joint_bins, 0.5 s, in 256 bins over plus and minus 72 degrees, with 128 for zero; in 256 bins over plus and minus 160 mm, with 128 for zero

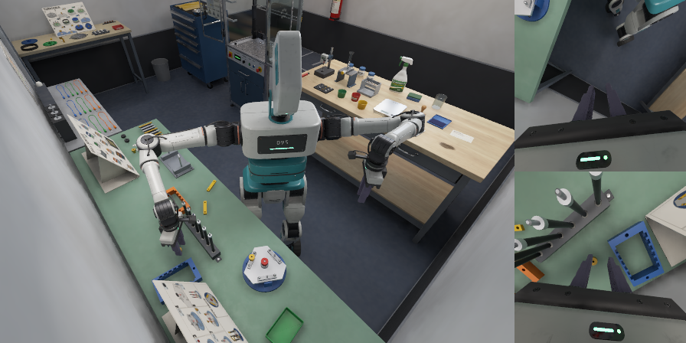R joints 109 77 -118 100 -88 79 -58, 418 -446 928, 0 0 -100, 99 -17 0, 37. L joints 131 66 -108 119 -66 100 128, 355 294 1113, 0 0 -100, -97 26 0, 28. Torso joints 399. Base. Camera 997 -174 1935, -70 6 -71, 8 100 0

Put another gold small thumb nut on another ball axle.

125 136 127 131 123 125 110 73 128 128 128 128 128 128 128 55 128 128 128 128
